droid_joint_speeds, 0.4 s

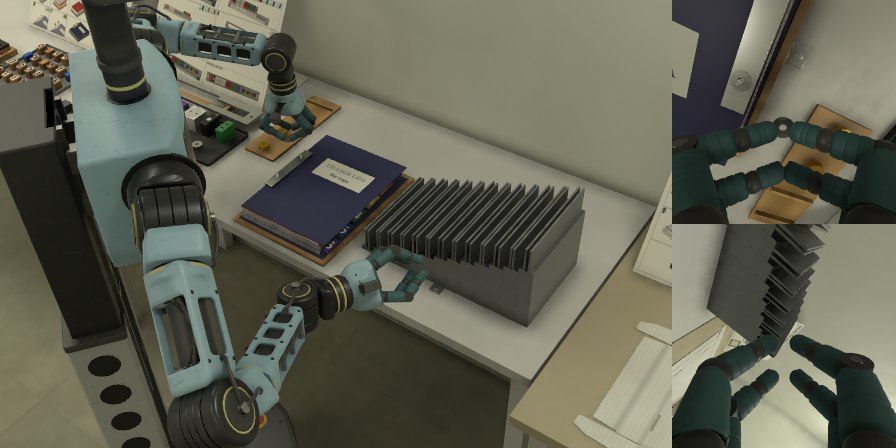R joints -9 64 -44 133 -60 -45 62, 442 -181 170, 96 23 -14, -5 65 76, 9, tips 19 -13 131, 19 13 131, -19 13 131, -19 -13 131. L joints -19 72 0 116 65 -81 -3, 352 399 67, 0 1 -100, -88 47 0, 7, tips 19 11 110, 19 -12 110, -19 -6 107, -19 7 108. Torso joints 750. Base. Camera 105 -1153 1211, 16 72 -67, 96 -27 -7

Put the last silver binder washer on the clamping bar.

[0.00, 0.00, 0.00, 0.00, 0.00, 0.00, 0.00, 0.92, 0.000, 0.000, 0.000, 0.000, 0.000, 0.000, 0.000, 0.000, 0.000, 0.000, 0.000, 0.000, 0.28, -0.10, -0.47, 0.39, -0.25, -0.13, -0.25, 1.00, 0.000, 0.000, 0.000, 0.000, 0.000, 0.000, 0.000, 0.000, 0.000, 0.000, 0.000, 0.000, 0.000, 0.000, 0.000, 0.000]
